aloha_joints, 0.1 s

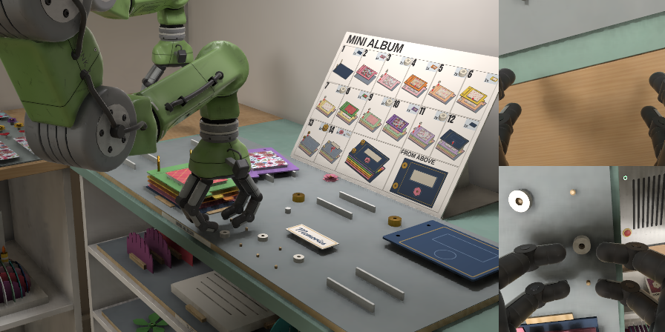R joints -26 -30 42 86 138 122 -8, 346 -67 822, 0 0 -100, -99 14 0, 24, tips 18 -20 131, 18 20 131, -18 19 131, -18 -19 130. L joints 29 36 24 30 35 -109 -11, 576 477 887, 0 0 -100, -96 28 0, 122, tips 18 69 147, 18 -69 146, -18 -69 147, -18 69 147. Torso joints 782. Base. Camera -225 -936 1277, 55 77 -32, 81 -58 1
[0.514, 0.633, 0.414, 0.516, 0.611, -1.901, -0.189, 0.97, 0.018, 0.069, 0.147, 0.018, -0.069, 0.146, -0.018, -0.069, 0.147, -0.018, 0.069, 0.147, -0.460, -0.520, 0.731, 1.508, 2.405, 2.128, -0.132, 0.19, 0.018, -0.020, 0.131, 0.018, 0.020, 0.131, -0.018, 0.019, 0.131, -0.018, -0.019, 0.130, 0.782, 0.000, 0.000, 0.000]

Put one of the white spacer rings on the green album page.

[0.514, 0.634, 0.413, 0.515, 0.611, -1.901, -0.190, 0.97, 0.018, 0.069, 0.147, 0.018, -0.069, 0.146, -0.018, -0.068, 0.146, -0.018, 0.069, 0.146, -0.460, -0.510, 0.708, 1.503, 2.424, 2.094, -0.111, 0.19, 0.018, -0.020, 0.131, 0.018, 0.020, 0.131, -0.018, 0.020, 0.131, -0.018, -0.019, 0.130, 0.782, 0.000, 0.000, 0.000]
